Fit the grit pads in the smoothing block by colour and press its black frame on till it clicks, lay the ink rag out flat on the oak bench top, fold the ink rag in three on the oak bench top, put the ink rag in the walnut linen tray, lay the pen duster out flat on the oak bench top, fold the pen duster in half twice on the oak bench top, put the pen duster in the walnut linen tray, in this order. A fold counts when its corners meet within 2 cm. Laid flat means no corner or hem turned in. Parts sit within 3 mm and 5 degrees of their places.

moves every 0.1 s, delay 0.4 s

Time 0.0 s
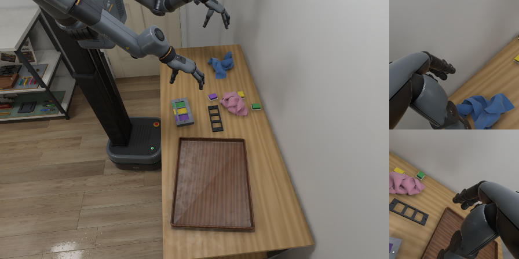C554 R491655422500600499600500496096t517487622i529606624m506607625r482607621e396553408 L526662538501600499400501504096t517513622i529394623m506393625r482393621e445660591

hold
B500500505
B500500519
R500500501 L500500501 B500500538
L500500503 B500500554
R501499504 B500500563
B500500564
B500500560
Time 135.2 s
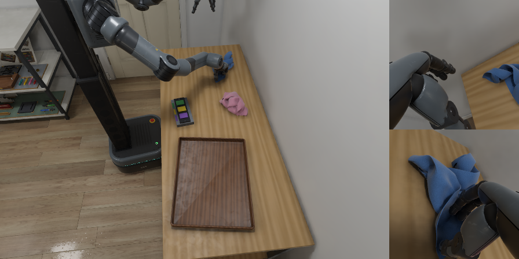C554 R537734523502600502553497585046t517515623i526577625m506578625r487540566e470651439 L510662580501600500403501475096t517513622i529394623m506393625r482393621e418660607

Rt503530489i499485495m500486494r500500497
Ri499485496r500500497
Rt502513495i499491498m500493498r500500497
Rt501505499i500494499m500497500r500500497
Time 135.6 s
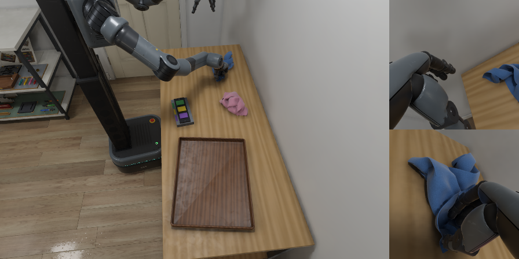C554 R537734523502600502553497585025t517526623i525568624m506567624r487540566e470651439 L510662580501600500403501475096t517513622i529394623m506393625r482393621e418660607

Rt501502501i500495500m500498501r500500497
Rt500499502i500497500m500499501r500500497
Rt500497502i500497500m500499501
Rt500496502i500498500m500500501r500501498
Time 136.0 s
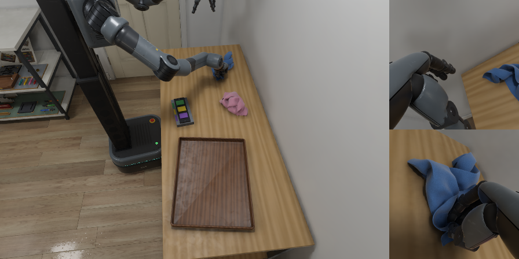C554 R537735522502600502553497585000t518545618i525559622m506557621r487540562e470651439 L511662580501600500403501475096t517513622i529394623m506393625r482393621e418660607

Rt500495502i500499500m500501501
Rt499495502i500500501r500502499
Rt499496502i500501501m500502501r500501501
Rt499496501r500500502
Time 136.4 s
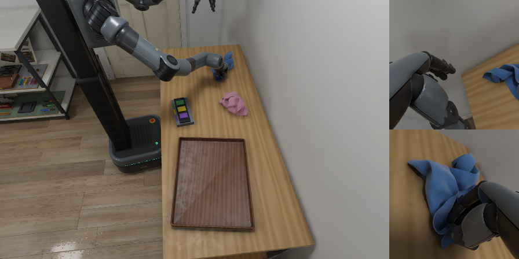C554 R537735523502600502553497585000t518542620i525558623m506556622r487540559e470651439 L511662580501600500403501475096t517513622i529394623m506393625r482393621e418660607

Rm500501501r500499503
Rr500499503
Rr500499503
Rt501507498i500497499m500497499
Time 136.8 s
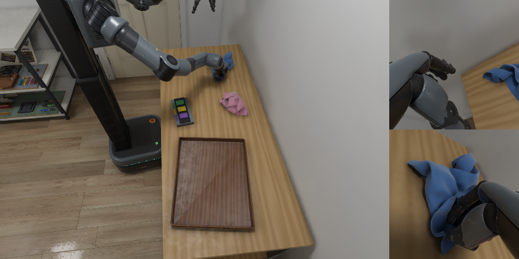C554 R537734523502600502553497585004t517537623i524558624m506558623r487542558e470651439 L511662580501600500403501475096t517513622i529394623m506393625r482393621e418660607

Rt502517494i499492497m500492496
Rt503526489i499487495m500488494r500501498
Rt503522489m500490495r500500497
Rr500500497
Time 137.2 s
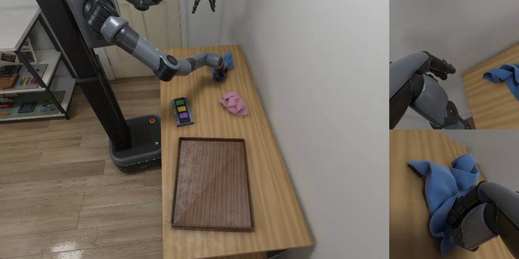C554 R537734523502600502553497585006t517535623i524558624m506558624r487540562e470651439 L511662580501600500403501475096t517513622i529394623m506393625r482393621e418660607

Rt504522490i499487495m500491496r500500497
hold
Rm500490495r500501498
Rt504523489i499486495m500489495
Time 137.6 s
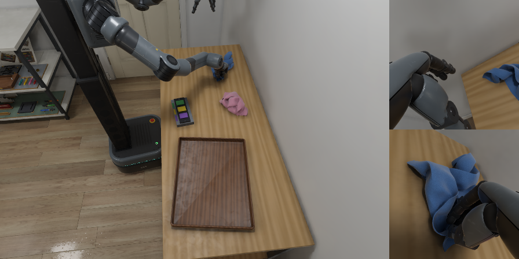C554 R537734523502600502553497585000t516542621i524556623m506553622r487541560e470651439 L511662580501600500403501475096t517513622i529394623m506393625r482393621e418660607

Rr500501499
Rr500501499
Ri499486494r500501499
Rm500489494
Ri499486494
hold
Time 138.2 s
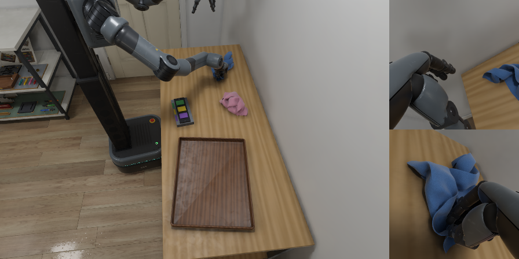C554 R537734523502600502553497585000t516542621i524555624m506553623r487542557e470651439 L511662580501600500403501475096t517513622i529394623m506393625r482393621e418660607

hold
R499501500
R499499500
R499495500
R499491501500501500500
R499487502
R497485502499501501500
R498484502
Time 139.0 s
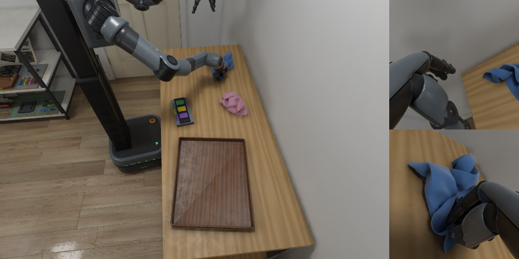C554 R537734523502600502553498585000t516542621i524555624m506553623r486543556e470651439 L511662580501600500403501475096t517513622i529394623m506393625r482393621e418660607

R498484502499501500500
R498485502
R498485502500501501500
R498485502500501501500
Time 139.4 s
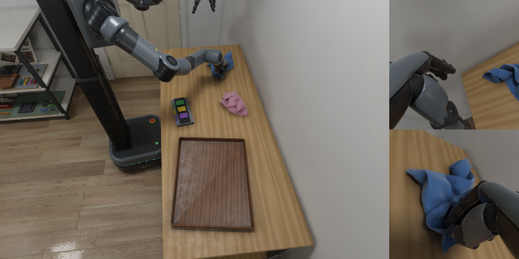C554 R536728523501600501554498584000t516542621i524555624m506553623r486543556e470650437 L511662580501600500403501475096t517513622i529394623m506393625r482393621e418660607

R498487502
R498490501499500500500
R499493501
R500496501
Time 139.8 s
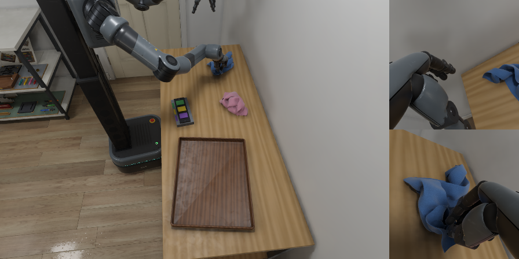C554 R535722524501600501556499583000t516542621i524555624m506553623r486543556e470648435 L511662580501600500403501475096t517513622i529394623m506393625r482393621e418660607

hold
hold
R499497500500501500500
R499494500
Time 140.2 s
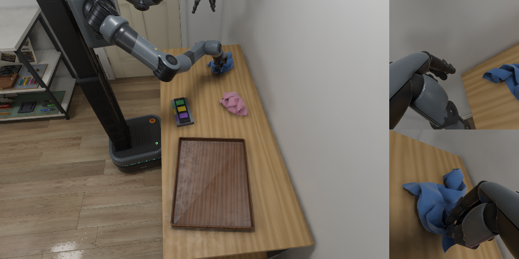C554 R534718525501600500556500583000t516542621i524555624m506553623r486543556e471647434 L511662580501600500403501475096t517513622i529394623m506393625r482393621e418660607

R498491500500501500500
R498487501
R497484502500502500500
R497481502
